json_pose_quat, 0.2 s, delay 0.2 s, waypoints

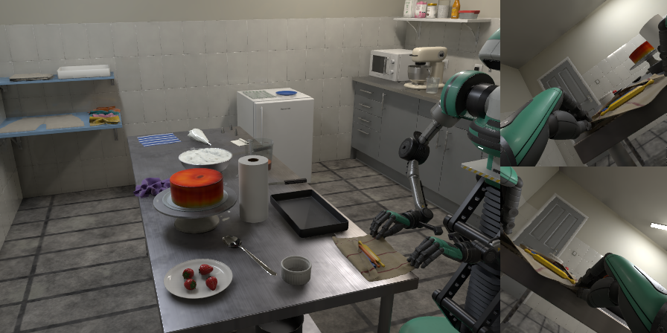R 456 -68 853, 85 10 -52, 52 6 85, 0, tips 13 42 125, 22 50 126, 4 51 126, -13 47 121, -27 49 109. L 461 117 865, 83 -14 -54, -53 9 -84, 0, tips 14 -42 125, 21 -51 126, 3 -49 126, -12 -47 122, -28 -49 109. Base. Camera 1301 1046 1594, -31 -89 -34, -94 33 -1
{"right": {"position": [0.456, -0.068, 0.853], "rotation": [0.324, 0.578, 0.653, 0.367], "gripper": 0.000, "thumb": [0.013, 0.042, 0.125], "index": [0.022, 0.050, 0.126], "middle": [0.004, 0.051, 0.126], "ring": [-0.013, 0.047, 0.121], "little": [-0.027, 0.049, 0.109]}, "left": {"position": [0.461, 0.117, 0.865], "rotation": [0.309, -0.567, 0.671, -0.366], "gripper": 0.000, "thumb": [0.014, -0.042, 0.125], "index": [0.021, -0.051, 0.126], "middle": [0.003, -0.049, 0.126], "ring": [-0.012, -0.047, 0.122], "little": [-0.028, -0.049, 0.109]}, "base": [0.000, 0.000, 0.000]}

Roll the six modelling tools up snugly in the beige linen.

{"right": {"position": [0.454, -0.070, 0.862], "rotation": [0.317, 0.583, 0.657, 0.359], "thumb": [0.019, 0.076, 0.107], "index": [0.018, 0.030, 0.116], "middle": [0.005, 0.040, 0.120], "ring": [-0.013, 0.046, 0.121], "little": [-0.028, 0.050, 0.109]}, "left": {"position": [0.460, 0.117, 0.865], "gripper": 0.001, "thumb": [0.020, -0.078, 0.106], "index": [0.019, -0.030, 0.116], "middle": [0.005, -0.039, 0.120], "little": [-0.027, -0.050, 0.110]}}
